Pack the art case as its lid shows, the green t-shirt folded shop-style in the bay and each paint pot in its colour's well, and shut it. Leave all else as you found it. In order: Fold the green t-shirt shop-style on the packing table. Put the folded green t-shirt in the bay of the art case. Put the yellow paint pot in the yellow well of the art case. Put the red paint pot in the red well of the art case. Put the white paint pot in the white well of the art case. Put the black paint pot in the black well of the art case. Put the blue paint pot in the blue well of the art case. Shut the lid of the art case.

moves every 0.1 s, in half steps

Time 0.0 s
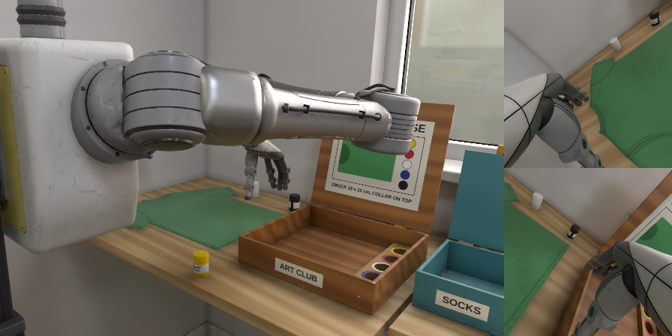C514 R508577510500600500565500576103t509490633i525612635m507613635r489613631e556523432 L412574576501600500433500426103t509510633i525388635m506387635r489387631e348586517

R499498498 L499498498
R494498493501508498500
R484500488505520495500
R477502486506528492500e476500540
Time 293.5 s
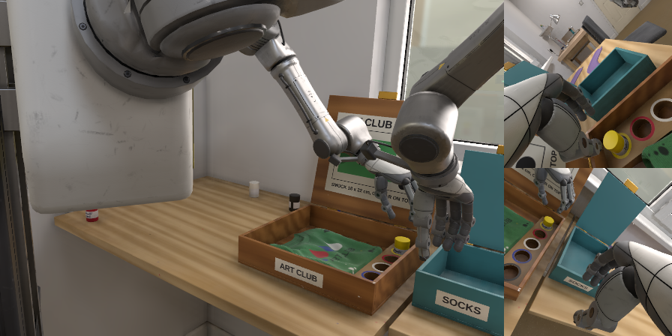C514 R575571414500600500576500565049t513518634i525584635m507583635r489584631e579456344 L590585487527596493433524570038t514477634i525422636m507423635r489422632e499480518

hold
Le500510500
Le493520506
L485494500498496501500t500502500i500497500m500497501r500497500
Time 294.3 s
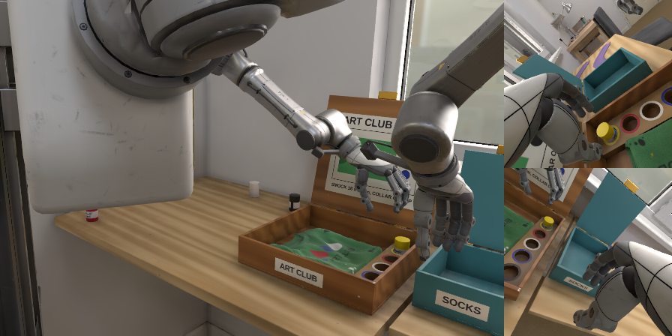C514 R575571414500600500576499565049t513518634i525584635m507583635r489584631e579456344 L577580491525597493422524558052t513483634i525414636m507414635r489414632e475492531

L425474529495472504500
L424480534495470504500
L420486535494470502500
L417494536494468500500
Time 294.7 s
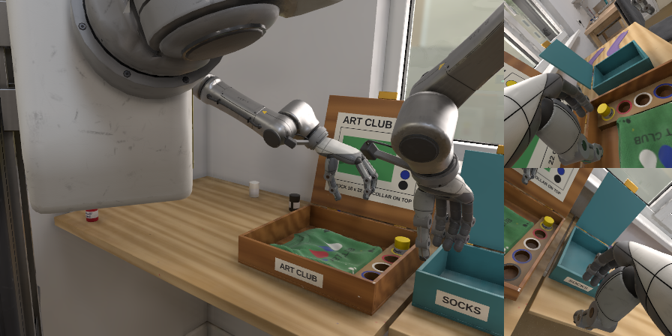C514 R575571414500600500576500565049t513518634i525584635m507583635r489584631e579456344 L561577500524597495410524537053t513484634i525414636m507414635r489414632e448504536

L415498536494466500500
L415500536496466499500
L416500534496468499500
L418498535496468501500
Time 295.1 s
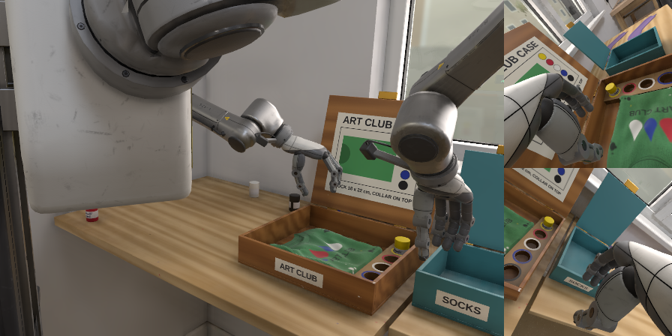C514 R575571414500600500576500565049t513518634i525584635m507583635r489584631e579456344 L543576509525597498404525513053t513484634i525414636m507414635r489414632e424509534

L418498535496466501500
L418500535496466501500
L420500535498466501500
L425500535500466500500
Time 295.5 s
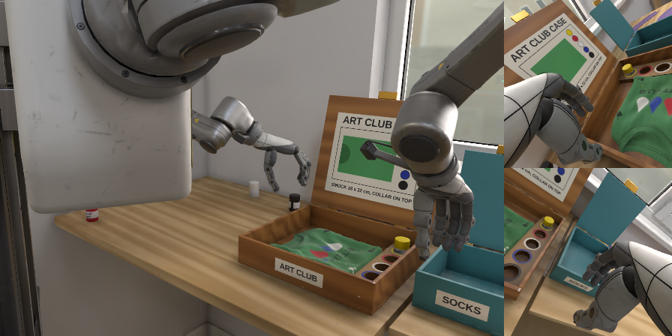C514 R575571414500600500576500565049t513518634i525584635m507583635r489584631e579456344 L526576519524597503404524487053t513484634i525414636m507414635r489414632e405509529

L427500535500466500500
L427500535500466500500
L426502533500466500500
L426504533500466500500
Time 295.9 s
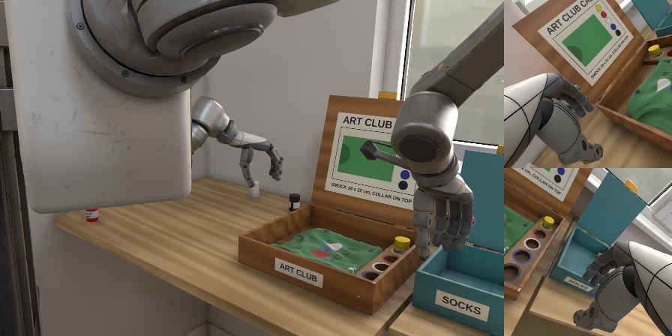C514 R575571414500600500576500565049t513518634i525584635m507583635r489584631e579456344 L510576528523597509410524464053t513484634i525414636m507414635r489414632e390509522

L427506535500466500500
L427506535500466500500e449506466
L427504535500466500500e453506465
L429504534500466500500e457508464
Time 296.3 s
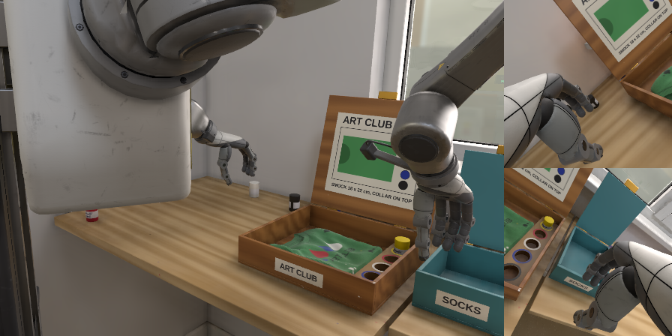C514 R575571414500600500576500565049t513518634i525584635m507583635r489584631e579456344 L494576537520597515422525442053t513484634i525414636m507414635r489414632e378509514

L428504532500466500500e459512464
L428504532500464500500e463514465
L429504534500464500500e468512465
L428504532500466500500e468510465
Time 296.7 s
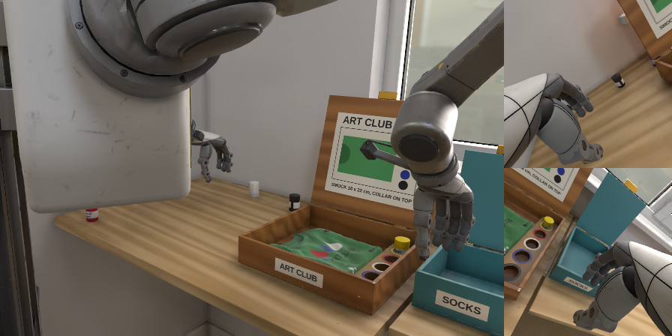C514 R575571414500600500576500565049t513518634i525584635m507583635r489584631e579456344 L478576546516597519440525424053t513484634i525414636m507414635r489414632e369511506

L425504529500466500500
L426502527500464500500
L426504525500464500500
L425508521500466500500e476510467
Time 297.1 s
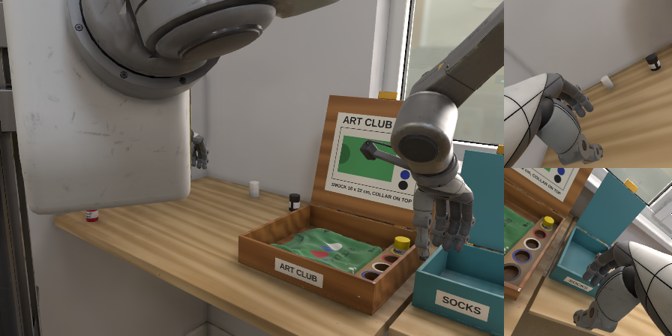C514 R575571414500600500576500565049t513518634i525584635m507583635r489584631e579456344 L461577554510597523461525411053t513484634i525414636m507414635r489414632e362513498

L419508516500468500500
L414506513500468500500
L407508509500468500500e470506452
L402510505500468500500e468506446
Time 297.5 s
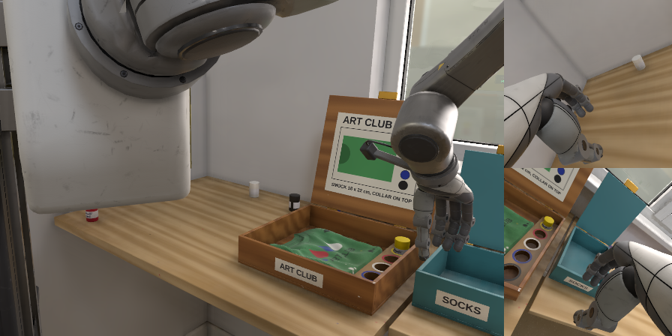C514 R575571414500600500576500565049t513518634i525584635m507583635r489584631e579456344 L442578558505597524483525405053t513484634i525414636m507414635r489414632e355513488

L399512501500468500500e471536427
L396510500500468500500e477564409
L399510497500468500500e486570406
L402512492501468502500e501576406
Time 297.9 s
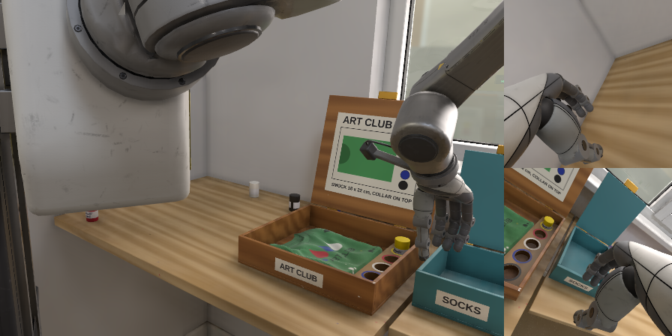C514 R575571414500600500576500565049t513518634i525584635m507583635r489584631e579457344 L419580558499597525506525403053t513484634i525414636m507414635r489414632e349522469

L406514489501468502500e509572412
L413516487500470500500e508550431
L419520483500470500500e513552436
L421524478500472500500e518550439
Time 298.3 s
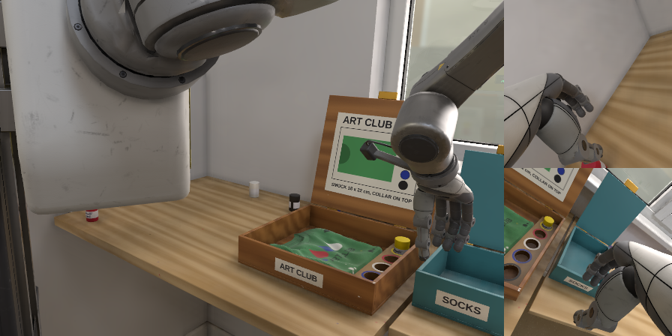C514 R575571414500600500576500565049t513518634i525584635m507583635r489584631e579457345 L399584556494597523528524407053t513484634i525414636m507414635r489414632e350534452

L428536474501474502500e514536444
L436554470501480502500
L451556474500488500500
L475530484500494500500
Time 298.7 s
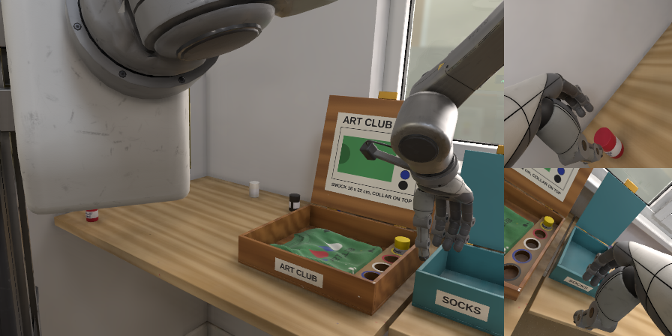C514 R575571414500600500576500565049t513518634i525584635m507583635r489584631e579457345 L386594551491597522539524411053t513484634i525414636m507414635r489414632e353541441

L494508493
hold
hold
L506506498
